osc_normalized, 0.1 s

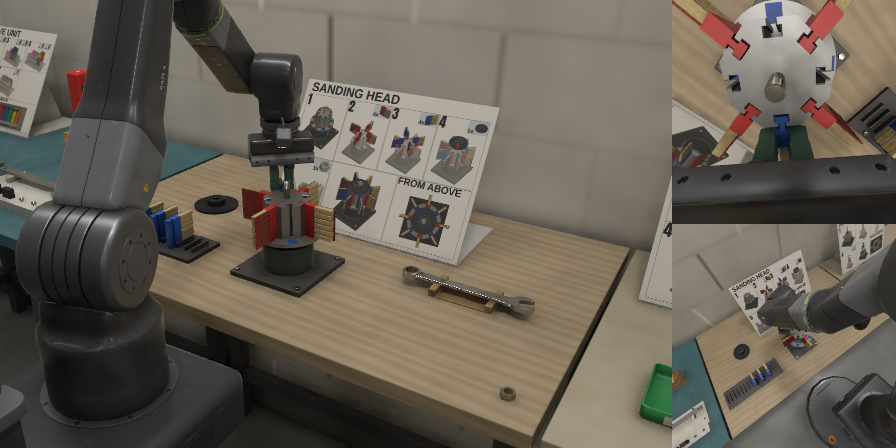R 549 61 116, 0 0 -100, -67 74 0, 11. Base. Camera -416 -582 603, 79 44 -42, 49 -87 1

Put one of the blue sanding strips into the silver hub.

[0.000, 0.001, -0.007, 0.000, 0.000, 0.000, 1.00, 0.000, 0.000, 0.000]
